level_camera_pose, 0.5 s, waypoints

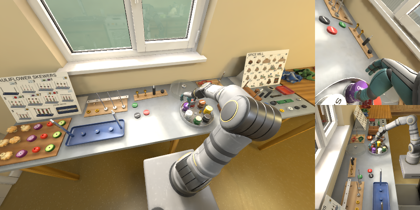R 193 543 493, 0 100 0, -52 0 85, 56, tips 13 5 105, 18 73 105, 3 73 105. Base. Camera 636, 0 75 66, 100 0 0
R548636373500600500448500585056t500500500i500500500m500500500 B500500500

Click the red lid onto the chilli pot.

R497638369500600499498501600055t500501500
